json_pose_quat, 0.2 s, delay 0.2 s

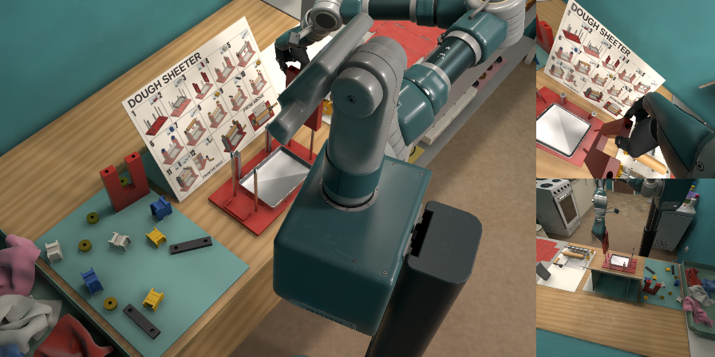R 326 -499 280, -14 6 -99, 95 -28 -15, 18, tips 14 23 124, 15 66 125, 6 45 62, -10 43 56, -22 41 51. Base. Camera -39 460 1220, 25 -55 -80, -91 -41 0
{"arm": {"position": [0.326, -0.499, 0.280], "rotation": [0.068, -0.798, -0.597, 0.039], "gripper": 0.018, "thumb": [0.014, 0.023, 0.124], "index": [0.015, 0.066, 0.125], "middle": [0.006, 0.045, 0.062], "ring": [-0.010, 0.043, 0.056], "little": [-0.022, 0.041, 0.051]}, "base": [0.000, 0.000, 0.000]}

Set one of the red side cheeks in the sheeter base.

{"arm": {"position": [0.326, -0.498, 0.271], "rotation": [0.070, -0.798, -0.597, 0.041], "gripper": 0.003, "thumb": [0.018, 0.061, 0.108], "index": [0.022, 0.030, 0.107], "little": [-0.021, 0.041, 0.052]}}
